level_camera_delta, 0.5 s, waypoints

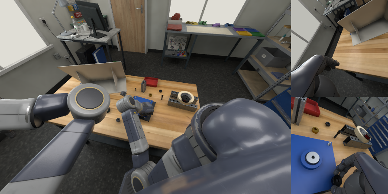R -1 572 343, 0 100 0, 82 0 57, 23, tips 15 25 125, 24 62 126, 7 64 126, -10 40 66, -22 39 60. L -454 318 164, 0 100 0, 50 0 -86, 96, tips 15 12 123, 21 -106 124, 4 -106 125, -13 -107 122, -28 -104 102. Base. Head -30 50. Camera 1438, 0 76 65, 100 0 0

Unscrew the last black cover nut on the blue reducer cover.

R499500500500471500482t502521494i498492496m499494496r500500495l502501495 L500500500 B500500500
